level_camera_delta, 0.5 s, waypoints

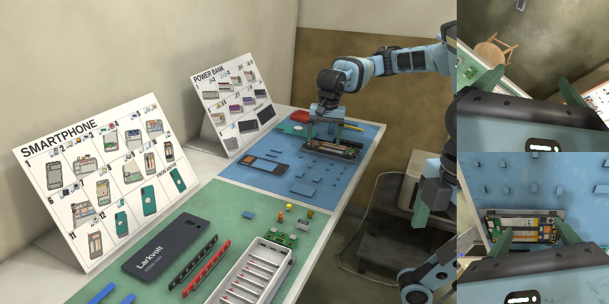R 325 543 1126, 0 100 0, -96 0 29, 83. L 317 377 416, 0 100 0, 8 0 -100, 110. Base. Camera 1418, 0 46 89, 100 0 0

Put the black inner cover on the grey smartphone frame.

R450499480500461501499 L500500500 B500500500
